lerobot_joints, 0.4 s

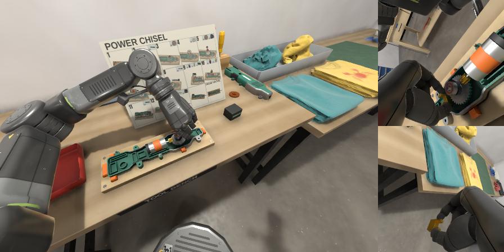R joints 79 79 -31 125 -110 105 -148, 420 -412 132, -2 -27 -96, 100 -8 0, 7, tips 15 31 124, 15 63 125, 7 45 63, -10 43 56, -22 42 51. L joints 95 44 -70 104 125 -83 -88, 430 88 50, 21 -29 -93, 80 59 0, 7, tips 15 -31 124, 15 -62 125, 7 -45 63, -10 -43 56, -22 -41 51. Torso joints 162. Base. Head 11 37. Camera 175 16 378, 65 16 -75, 19 -98 -4
{"right_j1.pos": 78.7, "right_j2.pos": 79.3, "right_j3.pos": -31.0, "right_j4.pos": 125.1, "right_j5.pos": -109.9, "right_j6.pos": 104.8, "right_j7.pos": -148.1, "right_grip.pos": 8, "right_thumb_x.pos": 15.3, "right_thumb_y.pos": 31.5, "right_thumb_z.pos": 123.9, "right_index_x.pos": 15.2, "right_index_y.pos": 62.9, "right_index_z.pos": 125.1, "right_middle_x.pos": 6.8, "right_middle_y.pos": 44.6, "right_middle_z.pos": 63.0, "right_ring_x.pos": -10.1, "right_ring_y.pos": 43.1, "right_ring_z.pos": 55.8, "right_little_x.pos": -21.8, "right_little_y.pos": 41.6, "right_little_z.pos": 51.2, "left_j1.pos": 95.5, "left_j2.pos": 43.6, "left_j3.pos": -70.0, "left_j4.pos": 103.9, "left_j5.pos": 124.6, "left_j6.pos": -83.1, "left_j7.pos": -88.0, "left_grip.pos": 8, "left_thumb_x.pos": 15.0, "left_thumb_y.pos": -30.9, "left_thumb_z.pos": 123.9, "left_index_x.pos": 15.4, "left_index_y.pos": -61.9, "left_index_z.pos": 125.0, "left_middle_x.pos": 6.5, "left_middle_y.pos": -44.7, "left_middle_z.pos": 62.8, "left_ring_x.pos": -9.8, "left_ring_y.pos": -43.1, "left_ring_z.pos": 56.1, "left_little_x.pos": -21.7, "left_little_y.pos": -41.5, "left_little_z.pos": 50.5, "t1.pos": 161.9, "forward.pos": 0.0, "left.pos": 0.0, "turn_left.pos": 0.0, "pan.pos": 11.4, "tilt.pos": 37.2}

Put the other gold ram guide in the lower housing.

{"right_j1.pos": 79.0, "right_j2.pos": 79.1, "right_j3.pos": -30.9, "right_j4.pos": 125.0, "right_j5.pos": -109.9, "right_j6.pos": 105.1, "right_j7.pos": -148.2, "right_grip.pos": 0, "right_thumb_x.pos": 16.3, "right_thumb_y.pos": 42.6, "right_thumb_z.pos": 121.0, "right_index_x.pos": 17.1, "right_index_y.pos": 50.3, "right_index_z.pos": 121.2, "right_middle_x.pos": 6.7, "right_middle_y.pos": 44.1, "right_middle_z.pos": 63.7, "right_ring_x.pos": -10.2, "right_ring_y.pos": 43.4, "right_ring_z.pos": 55.5, "right_little_x.pos": -21.1, "right_little_y.pos": 40.8, "right_little_z.pos": 52.0, "left_j1.pos": 96.2, "left_j2.pos": 44.1, "left_j3.pos": -71.5, "left_j4.pos": 104.3, "left_j5.pos": 125.0, "left_j6.pos": -82.1, "left_j7.pos": -88.6, "left_grip.pos": 0, "left_thumb_x.pos": 15.8, "left_thumb_y.pos": -43.3, "left_thumb_z.pos": 120.3, "left_index_x.pos": 17.5, "left_index_y.pos": -50.3, "left_index_z.pos": 121.4, "left_middle_x.pos": 6.5, "left_middle_y.pos": -44.2, "left_middle_z.pos": 63.4, "left_ring_x.pos": -9.9, "left_ring_y.pos": -43.3, "left_ring_z.pos": 56.1, "left_little_x.pos": -21.2, "left_little_y.pos": -41.0, "left_little_z.pos": 50.9, "t1.pos": 160.9, "forward.pos": 0.0, "left.pos": 0.0, "turn_left.pos": 0.0, "pan.pos": 11.4, "tilt.pos": 37.2}
